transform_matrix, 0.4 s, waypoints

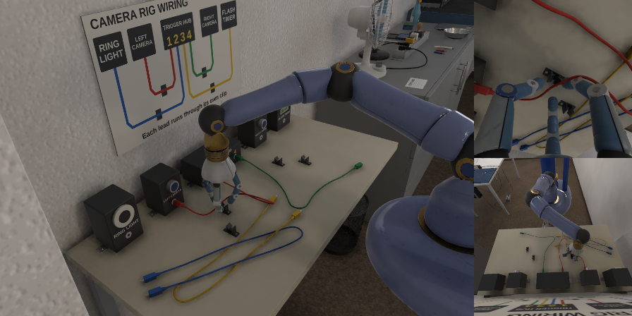R 597 158 822, 0 0 -100, -100 0 0, 33, tips 0 -25 147, 21 12 146, -21 12 147. Base. Camera 72 730 1456, 53 -66 -54, -80 -60 -5
matrix: -0.003 -1.000 -0.004 0.597 -1.000 0.003 -0.003 0.158 0.003 0.004 -1.000 0.822; gripper: 0.033; thumb: 0.000 -0.025 0.147; index: 0.021 0.012 0.146; middle: -0.021 0.012 0.147
base: 0.000 0.000 0.000

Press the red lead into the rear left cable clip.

matrix: -0.002 -1.000 -0.002 0.592 -1.000 0.002 -0.003 0.175 0.003 0.002 -1.000 0.820
